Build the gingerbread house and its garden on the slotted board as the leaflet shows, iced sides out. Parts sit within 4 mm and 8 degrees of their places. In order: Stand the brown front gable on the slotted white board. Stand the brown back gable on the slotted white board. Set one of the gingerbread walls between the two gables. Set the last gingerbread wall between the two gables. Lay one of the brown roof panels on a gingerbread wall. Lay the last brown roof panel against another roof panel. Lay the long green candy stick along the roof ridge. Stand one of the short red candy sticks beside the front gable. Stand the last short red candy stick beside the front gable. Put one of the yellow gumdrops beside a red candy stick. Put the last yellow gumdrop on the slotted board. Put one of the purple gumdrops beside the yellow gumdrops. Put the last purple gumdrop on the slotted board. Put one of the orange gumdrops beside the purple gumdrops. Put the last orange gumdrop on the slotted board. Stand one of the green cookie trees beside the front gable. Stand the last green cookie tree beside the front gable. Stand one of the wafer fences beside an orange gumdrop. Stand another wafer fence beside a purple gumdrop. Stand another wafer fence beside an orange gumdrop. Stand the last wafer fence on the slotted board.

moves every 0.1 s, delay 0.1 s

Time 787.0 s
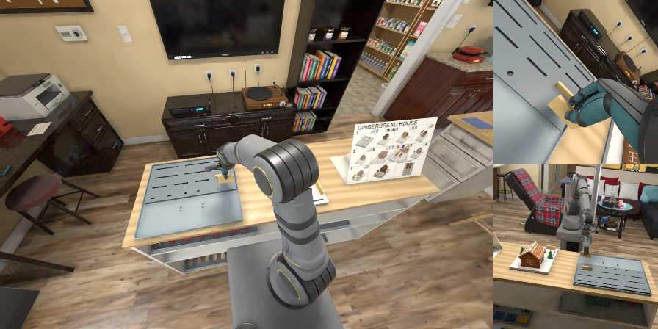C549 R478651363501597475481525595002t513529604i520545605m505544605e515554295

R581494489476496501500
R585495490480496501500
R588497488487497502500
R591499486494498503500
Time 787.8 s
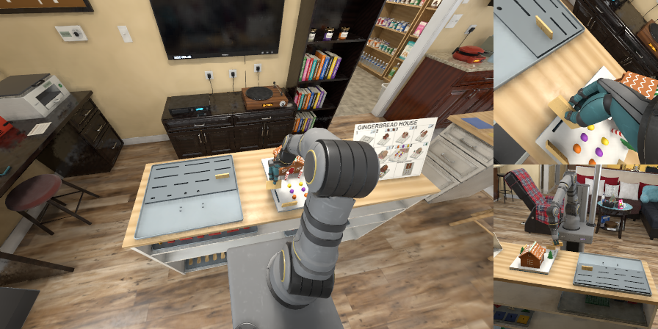C549 R532650355498588454474544586002t513529604i520545605m505544605e535551293

R588511485514502504500
R587517486512501503500
R582521487508501501500
R575523488505500500500
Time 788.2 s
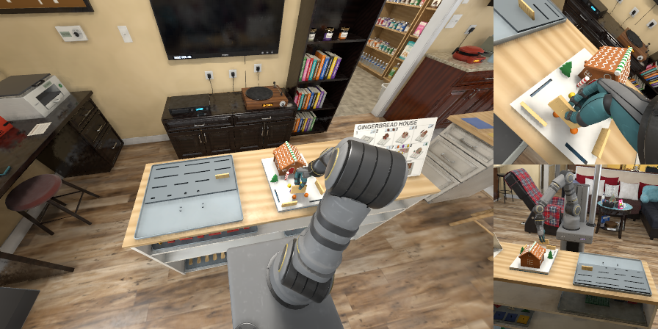C549 R559653351492594467474530592002t513529604i520545605m505544605e543551290

R560521490
R544516493
R526510496
R513505498
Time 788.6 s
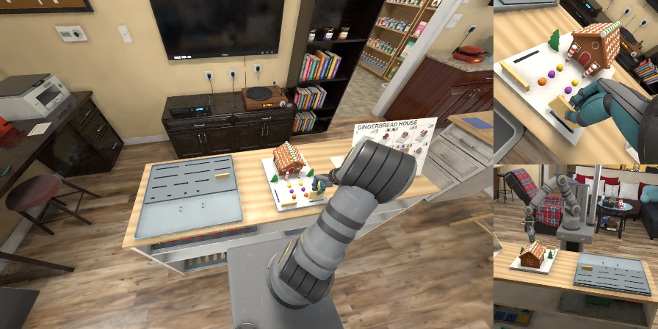C549 R578660348492595470474527593002t512529604i520545605m505544605e552555295

hold
hold
hold
hold
hold
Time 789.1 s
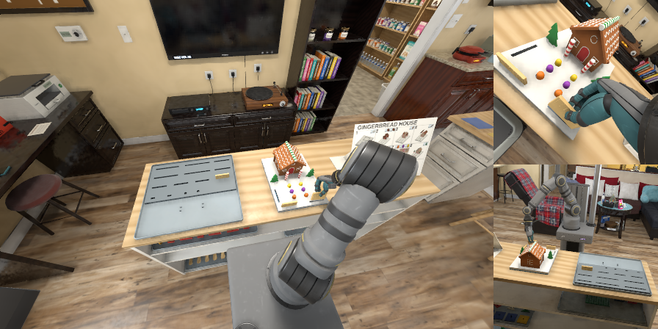C549 R580661347492595470474527593002t512529604i520544605m505544605e554556296

hold
R499500500
R498500500
hold
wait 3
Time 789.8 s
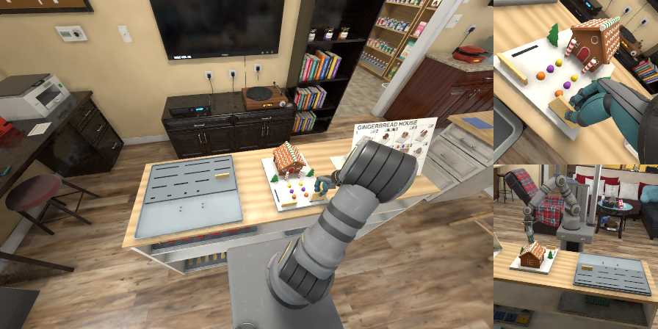C549 R579661347492595470474527593002t512529604i520544605m505544605e554556295

R501502501
R501504501499500501500
R501506501499499501500
R501506500499499501500
R501508500499499501500
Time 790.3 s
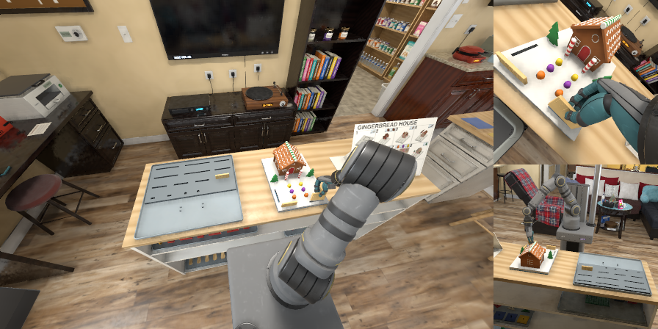C549 R580662347492595469473528592002t512529604i520544605m505544605e555557297

R501508500
R499507502
R498505503
R497503504
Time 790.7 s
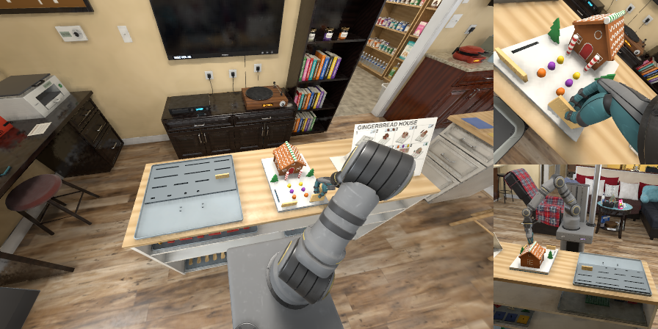C549 R580664347491594468473528592002t512529604i520544605m505544605e556558298

R498502504502500500500
R499501499510501501500t499514495m500494497
R502500494518502502500
R505499491522503501500
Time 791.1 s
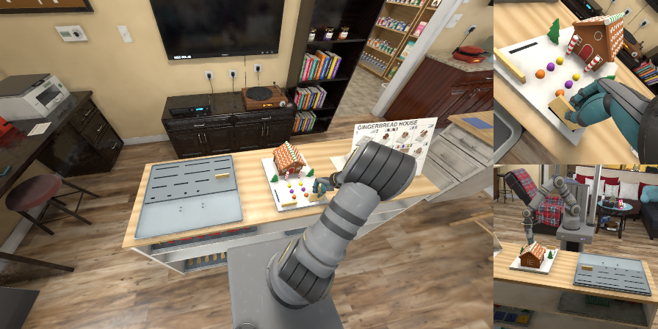C549 R579665348490596473473523593002t512529604i520545605m505543605e557558297

R507499491522503500500
R506500494517502497500
R502502496511501495500
R499502497507500493500
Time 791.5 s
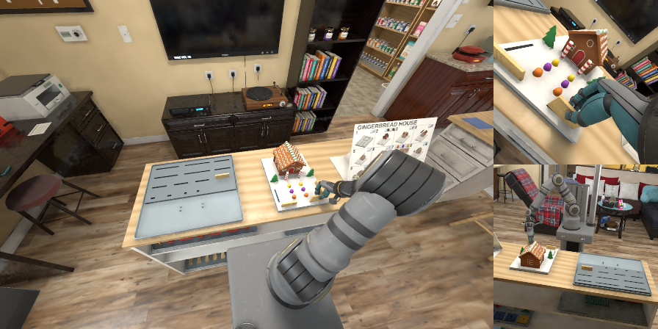C549 R581665346491599495476502597002t512529604i520545605m505544605e561557290

R497503497505500492500
R497503498
R497504498
hold
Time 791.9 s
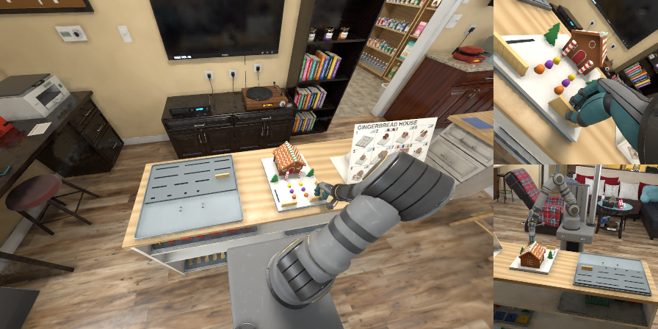C549 R580666345498600501476499597002t512529604i520545605m505544605e560555288

R499502500
hold
hold
hold
R500501500500500499500
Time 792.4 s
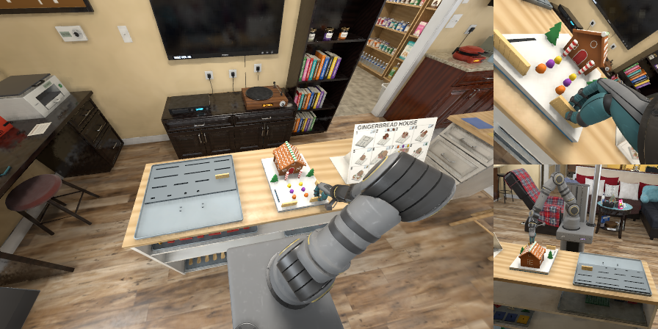C549 R580667345498600501476499597002t512529604i520545605m505544605e560556287

R500503500
R499504500501501498500t501514495
R499504500t501510497i499496499m500495498
Rt500504499i500499499m500498499
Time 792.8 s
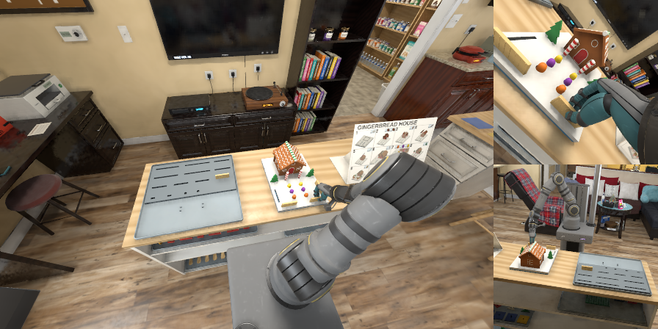C549 R580668345500600501476499597002t512529604i520545605m505544605e561556288

R500500500t500499500i500501500m500501500
hold
R500497501t500498500i500502500m500502500
R500490501t500498500i500502500m500502500
R500483500t500494500i500506500m500507500
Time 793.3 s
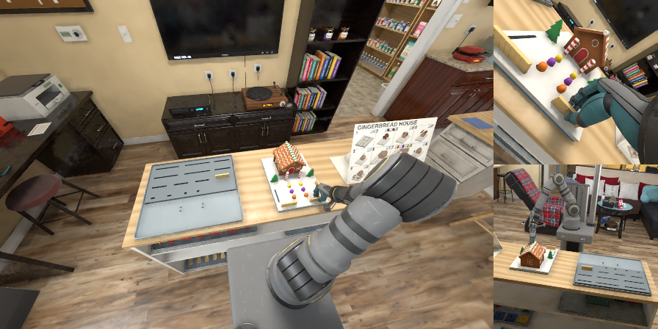C549 R580668345500600502477498597006t512527605i520546605m506546606e561556287

R500479500t500494500i500508501m500510500
R500479500t500497500
R500484500i500504500
hold
